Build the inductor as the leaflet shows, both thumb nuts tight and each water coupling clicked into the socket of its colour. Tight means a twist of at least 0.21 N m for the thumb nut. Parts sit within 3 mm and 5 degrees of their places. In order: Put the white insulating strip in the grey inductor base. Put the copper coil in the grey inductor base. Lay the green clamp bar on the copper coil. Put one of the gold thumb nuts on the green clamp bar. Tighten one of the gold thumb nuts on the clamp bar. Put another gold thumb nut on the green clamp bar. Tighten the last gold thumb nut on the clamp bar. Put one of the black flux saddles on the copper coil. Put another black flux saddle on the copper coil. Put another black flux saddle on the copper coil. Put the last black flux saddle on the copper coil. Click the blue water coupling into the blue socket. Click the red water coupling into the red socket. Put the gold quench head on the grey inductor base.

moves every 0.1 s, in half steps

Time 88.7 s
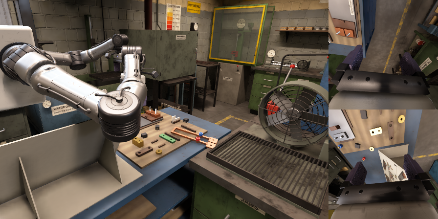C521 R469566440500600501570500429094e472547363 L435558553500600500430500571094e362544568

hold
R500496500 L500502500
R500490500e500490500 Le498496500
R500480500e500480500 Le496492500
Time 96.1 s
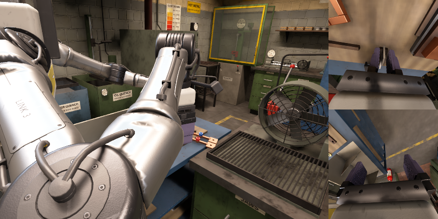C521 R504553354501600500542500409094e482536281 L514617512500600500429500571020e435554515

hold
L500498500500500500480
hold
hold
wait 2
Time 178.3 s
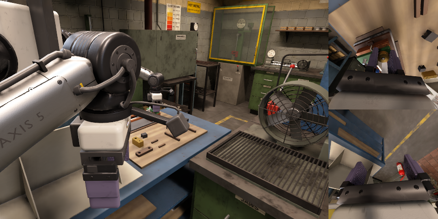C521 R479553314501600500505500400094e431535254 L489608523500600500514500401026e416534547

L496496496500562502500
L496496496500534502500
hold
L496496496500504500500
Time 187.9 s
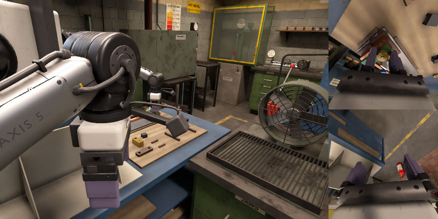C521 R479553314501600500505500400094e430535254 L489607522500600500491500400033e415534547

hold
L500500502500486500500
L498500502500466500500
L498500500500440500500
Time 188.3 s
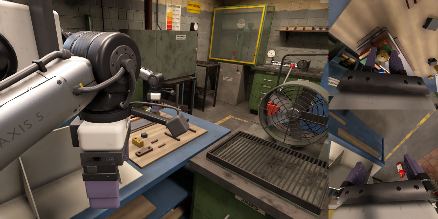C521 R479553314501600500505500400094e430535254 L489607522500600500503500400033e415534547

L500500500500414500500e504496500
L500500500500400500500
L500500500500394500500
L500500500500394502500
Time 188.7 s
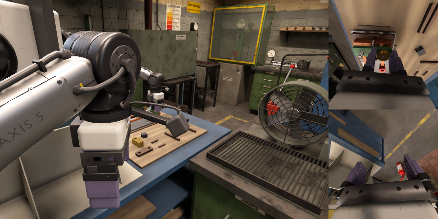C521 R479553314501600500505500400094e430535254 L489607523500600500568500427033e415533547

L500500500500396500500
L500500500500394500500
L498500496500394500500
L500500498500394500500
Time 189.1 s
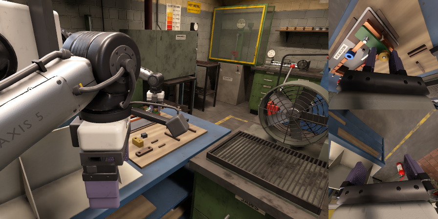C521 R479553314501600500505500400094e430535254 L488607523500600500600500497033e415534547

L502500500500394500500
L500502500500394500500
L500502500500394500500
L498500500500394500500e500498500
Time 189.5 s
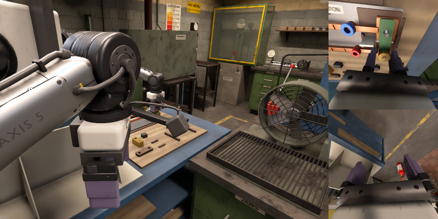C521 R479553314501600500505500400094e430535254 L488607522500600500571500570033e415536547

L500498500500394500500
L500498502500394500500
L500502500500394500500
L502500500500406500500
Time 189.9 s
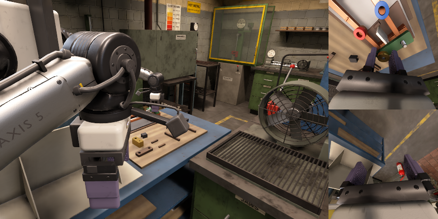C521 R479553314501600500505500400094e430535254 L488607522500600500499500600033e415536547

L500500500500428500500
L500500500500454500500
hold
L502500500500496500500
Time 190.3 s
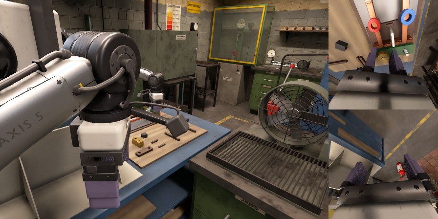C521 R479553314501600500505500400094e430535254 L488607522500600500463500593033e414536547

hold
L500500500500500500467
hold
hold
hold
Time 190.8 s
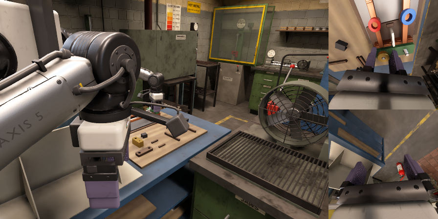C521 R479553314501600500505500400094e430534254 L488607522500600500463500593032e415537547

hold
hold
hold
hold
L500500500500524500500
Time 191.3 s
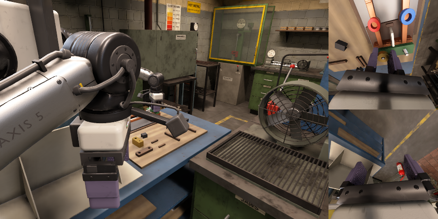C521 R479553314501600500505500400094e430535254 L488607522500600501465499594027e414537547

L500500500500548500500
L500498500500574500500
L502498500500592500500
L502500498500586500500
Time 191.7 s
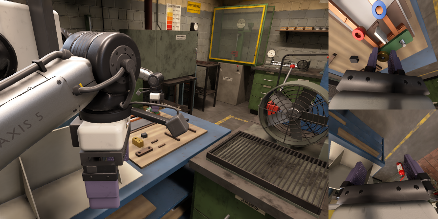C521 R479553314501600500505500400094e430535254 L488607523500600500521500598027e414536547

L500500498500562500500
L498500498500532500500
L500500498500512500500
hold
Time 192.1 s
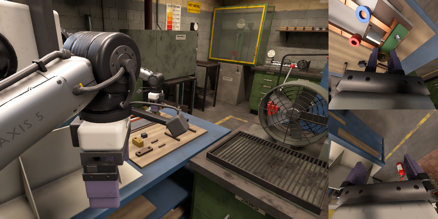C521 R479553314501600500505500400094e430535254 L488607523500600500540500591027e414536547

hold
L500500496500524500500e502492502
L500498496500550500500
L500498496498576500500
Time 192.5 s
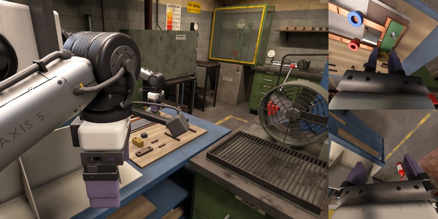C521 R479553314501600500505500400094e430535254 L488607523500600500562499579028e415535547

L498498496498592500500
L498500496500582500500
L498500498500562500500
L498500498500534500500
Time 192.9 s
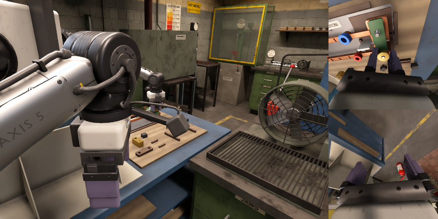C521 R479553314501600500505500400094e430535254 L488607523501600500593500536027e415535547

L496500500500512500500
hold
hold
L496500500500522502500
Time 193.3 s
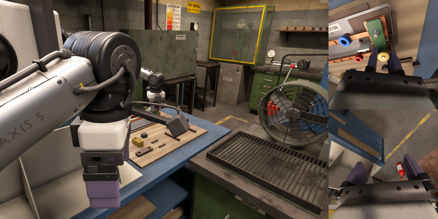C521 R479553314501600500505500400094e430535254 L488607523501600500595499532027e415534547

L496502500500548502500
L498502498500574500500
L498502498500592500500
L498502498500584500500
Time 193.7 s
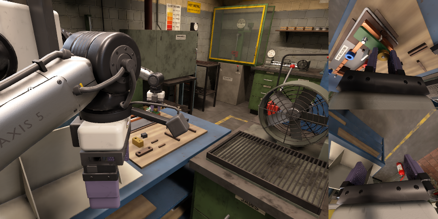C521 R479553314501600500505500400094e430535254 L489607523500600499597500476027e415534547

L498500500500560500500
L498500502500532500500
hold
hold
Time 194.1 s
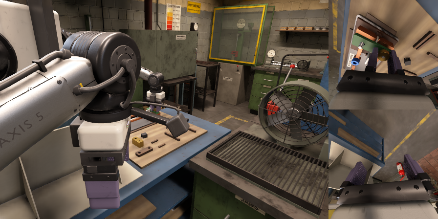C521 R479553314501600500505500400094e430535254 L489607523500600499590500457027e415534547

hold
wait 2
L500500500502524500500
L500502500502544500500
L500502500500552500500
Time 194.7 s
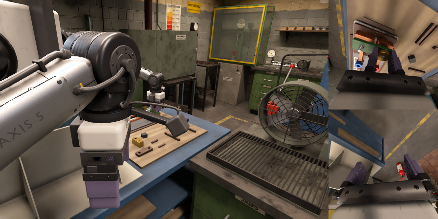C521 R479553314501600500505500400094e430535254 L489607523500600500580500439028e415534547

L500502500500550500500
L500500500500532500500
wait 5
L500500500500500500514
L500500500500500500507
hold
hold
hold
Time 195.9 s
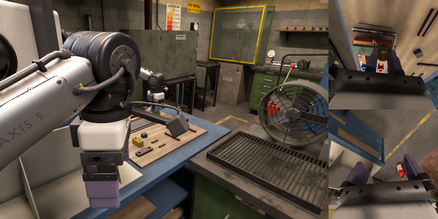C521 R479553314501600500505500400094e430535254 L489607523500600500567500425026e415534547

hold
hold
hold
hold
hold
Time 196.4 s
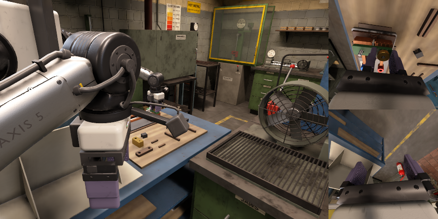C521 R479553314501600500505500400094e430535254 L489607523500600500567500425033e415534547

L500494500
L500488500
L498478500
L496468500500500500505
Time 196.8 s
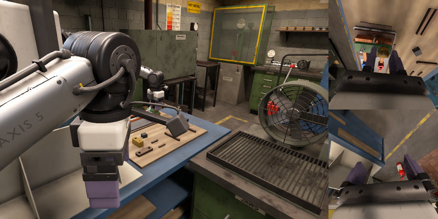C521 R479553314501600500505500400094e430535254 L488604523500600500567500425033e415533547

L498466498500498500500
L500470494500494500500
L496478488500490500500
L492488484500486500500
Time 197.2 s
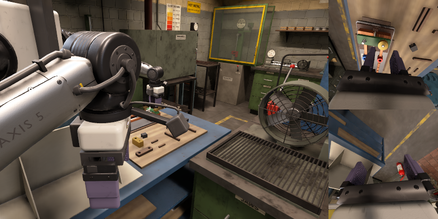C521 R479553314501600500505500400094e430535254 L488598521500600500571500429038e413530548

L488496480500480500500
L484500474498476500500
L482502468498470500500
L478504462500468502500
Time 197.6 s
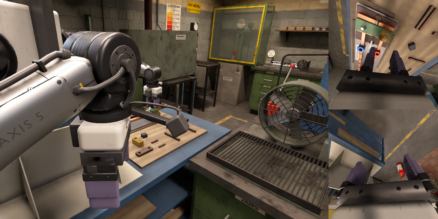C521 R479553314501600500505500400094e430535254 L484598515500600500583500445038e412530548

L478506458500466502500
L479506456500466500500
L478504458500466500500e504500500
L478504460500466500500
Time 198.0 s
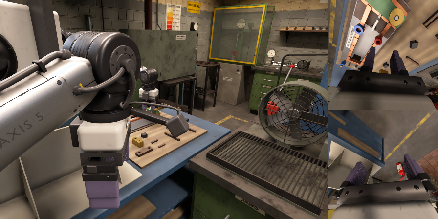C521 R479553314501600500505500400094e430535254 L479599506500600500595500468038e413531548

L478504462500464500500
L476506462500464500500
L476506462500466500500
L478504462500466500500
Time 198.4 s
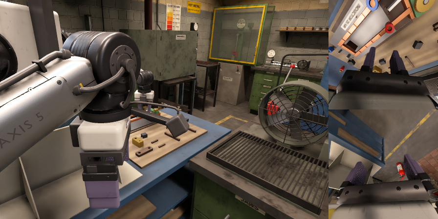C521 R479553314501600500505500400094e431535254 L474600497500600500600500494038e413533548

L480500462498466500500
L480500462498466500500
L480500460500464500500
L480502460500464500500
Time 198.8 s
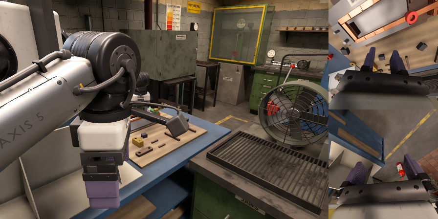C521 R479553314501600500505500400094e431535254 L469600489501600500598499521038e415536547

L480504462500466500500
L480504462500466502500
L480504460500464502500
L478506458500464500500
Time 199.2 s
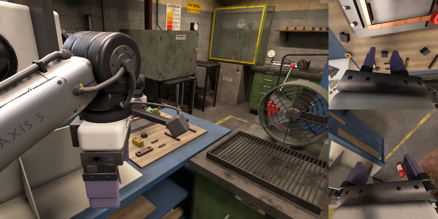C521 R479553314501600500505500400094e431535254 L465601480500600500589500546038e417540545

L478506460500466500500
L478506460500466500500
L478504460500466500500
L478504462500466500500
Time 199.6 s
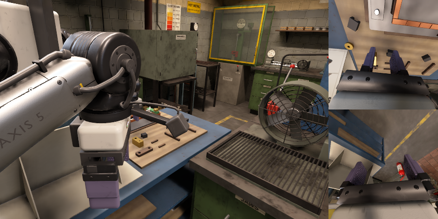C521 R479553314501600500505500400094e431535254 L460602471500600500574500567038e420547542

L478504460498466500500
L478504460498464500500
L478504460500464500500
L478504460500466500500
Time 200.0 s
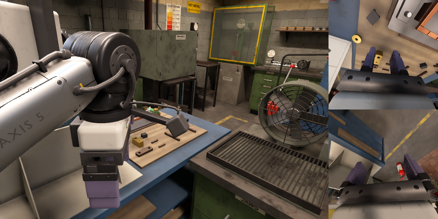C521 R479553314501600500505500400094e431535254 L455603462501600500553500585038e423554538

L476502460500466500500
L476502462500466500500e514534474
L480502460500466500500
L484502462500468502500
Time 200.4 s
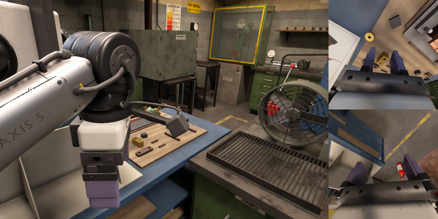C521 R479553314501600500505500400094e431535254 L450603454501600500530500595038e426562532

L490502478500480502500
L496502494
hold
hold
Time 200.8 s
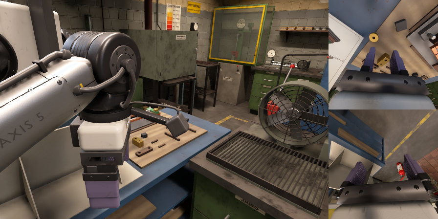C521 R479553314501600500505500400094e431535254 L449604452500600500524500597038e426566530

hold
L500502496500498500500
L498504494500496500500
L494510492500494500500
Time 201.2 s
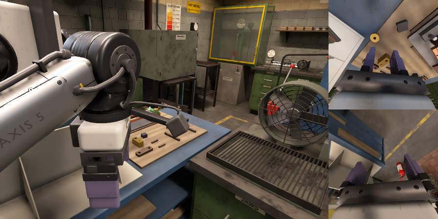C521 R479553314501600500505500400094e431535254 L449604451500600500522500598038e426566529

L492516490500490500500
L490520486500488500500
L490522484500486500500
L490524482500484500500
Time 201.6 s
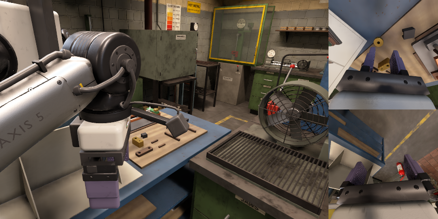C521 R479553314501600500505500400094e431535254 L447609448500600500512500599038e425570526

L490524484500482500500
L490524488500486500500
L492524492500490500500
L496524496
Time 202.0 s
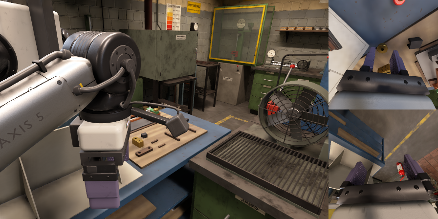C521 R479553314501600500505500400094e431535254 L445614445500600500503500600038e423575524

L498522498
L498516498
L500510500
L500504500
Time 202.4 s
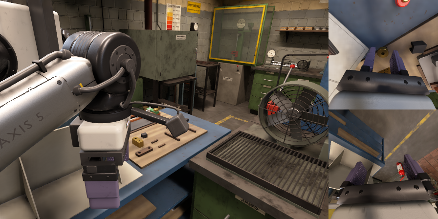C521 R479553314501600500505500400094e431535254 L445618445500600500503500600038e422576523

hold
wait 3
L502502500
L502506500
L502508498
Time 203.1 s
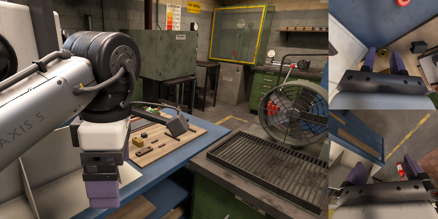C521 R479553314501600500505500400094e431535254 L445618445500600500503500600038e422576523

L500510498
L502512498
L502512498
L500508498
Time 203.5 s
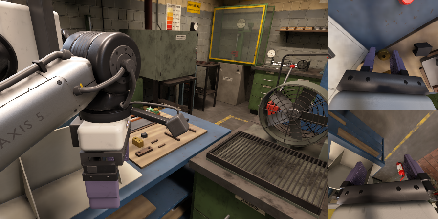C521 R479553314501600500505500400094e431535254 L446621445500600500503500600038e421577522

L498506500
L500504500
L500502500
hold
L500500500500500500462
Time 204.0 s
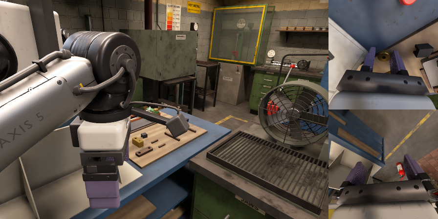C521 R479553314501600500505500400094e431535254 L446621445500600500503500600038e421577522

hold
hold
hold
hold
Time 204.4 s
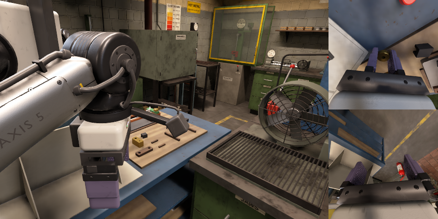C521 R479553314501600500505500400094e431535254 L446621445500600500503500600027e421577522

hold
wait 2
L500494500
L500486500
L502476500
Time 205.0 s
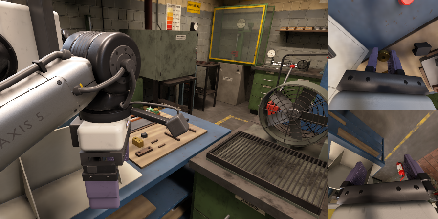C521 R479553314501600500505500400094e431535254 L446619445500600500503500600027e421577522

L502468500500498500500
L504466504500494500500
L506470512500490500500
L508478522500484500500
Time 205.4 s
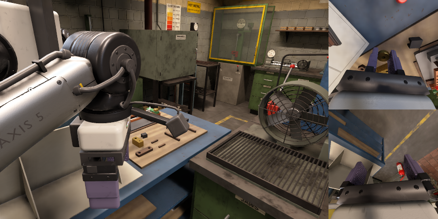C521 R479553314501600500505500400094e431535254 L447613446500600500497500600027e423575523

L510486528500478500500
L512492534500474500500
L514494536500470500500e486470528
L516492540500466498500
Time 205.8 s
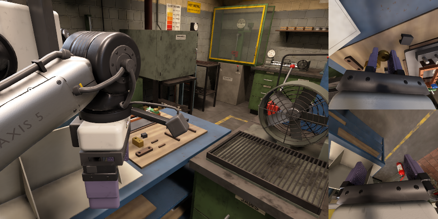C521 R479553314501600500505500400094e430535254 L449611454500600500476500597027e420570529

L516490542500466500500
L516488542500464500500
L518488542500464500500
L518488542500464500500
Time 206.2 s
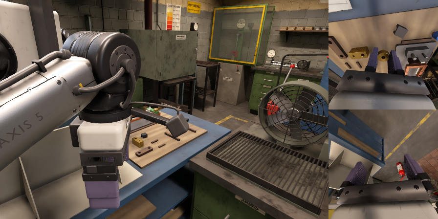C521 R479553314501600500505500400094e430535254 L453608463500600500451500587027e415563535

L518490542502466500500
L515490544502466500500
L515490544500464500500
L517490544500464500500
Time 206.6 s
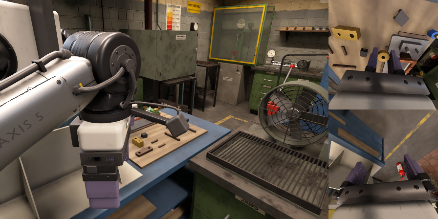C521 R479553314501600500505500400094e430535254 L457606472500600500429500571027e412556540

L517490544500464500500
L517490544500464498500
L517490546500464500500
L517488544500464500500
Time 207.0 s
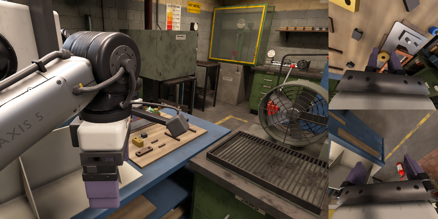C521 R479553314501600500505500400094e430535254 L461604482500600500413500549027e408549544

L518488542500464500500
L518490542500466500500
L517492544500466500500
L517492546502464500500
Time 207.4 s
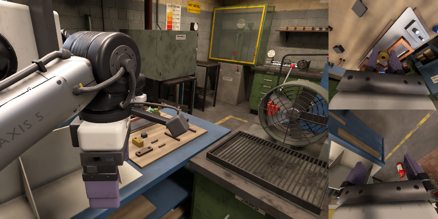C521 R479553314501600500505500400094e430535254 L465602492500600500403500524027e406543546

L515490546502464500500
L515490544500466500500
L515490544500466500500
L515490544500464500500
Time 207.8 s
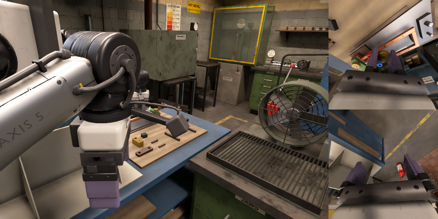C521 R479553314501600500505500400094e430535254 L469600501499600500400499497027e404537548

L515490544500464498500
L515490544500464500500
L516490542500464500500
L514490542502464500500
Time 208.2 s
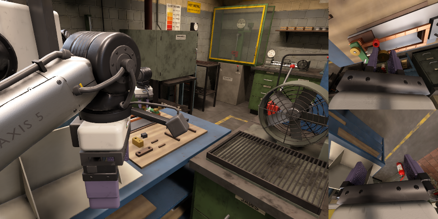C521 R479553314501600500505500400094e430535254 L472598511500600500405500470027e402532549

L514490542502464500500
L515488544500464500500
L516488542500466500500
L515490544500466500500
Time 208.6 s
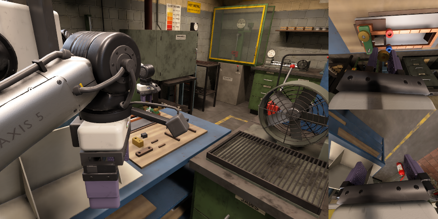C521 R479553314501600500505500400094e430535254 L475595520499600500416499445027e402529550

L517492544500466500500
L516492538500468498500
L514492532502472498500
L510494526502478500500
